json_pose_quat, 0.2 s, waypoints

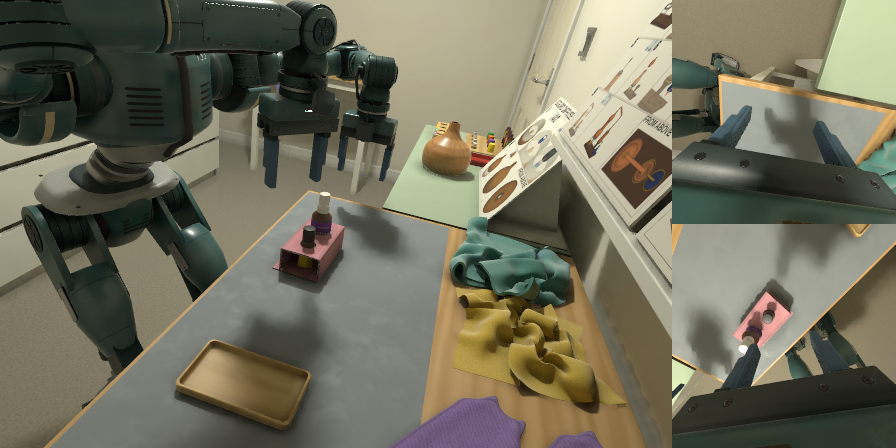R 415 -9 168, 0 0 -100, -34 -94 0, 70. L 373 293 92, 0 0 -100, 97 26 0, 87. Base. Camera 778 -489 412, -44 77 -47, 82 55 14
{"right": {"position": [0.415, -0.009, 0.168], "rotation": [0.000, 0.985, -0.174, 0.002], "gripper": 0.070}, "left": {"position": [0.373, 0.293, 0.092], "rotation": [0.001, -0.610, -0.793, -0.001], "gripper": 0.087}, "base": [0.000, 0.000, 0.000]}

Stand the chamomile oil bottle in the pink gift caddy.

{"right": {"position": [0.399, -0.020, 0.189], "rotation": [0.001, 0.985, -0.174, 0.000]}}
